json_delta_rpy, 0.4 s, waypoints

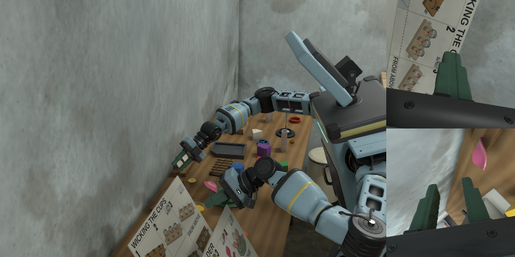R 677 -198 177, 67 50 -54, -57 -11 -81, 30. L 531 333 341, 82 -7 -57, 57 -4 82, 0. Base. Camera 498 1498 1096, 6 -91 -40, -100 -5 -2

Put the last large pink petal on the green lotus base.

{"right": {"position": {"x": -8.9, "y": 38.2, "z": -76.5}, "rotation": {"roll": 10.5, "pitch": 7.4, "yaw": -6.9}}, "left": {"position": {"x": 0.1, "y": 0.1, "z": -0.1}}, "base": {"forward": 0.0, "left": 0.1, "turn_left": 0.0}}
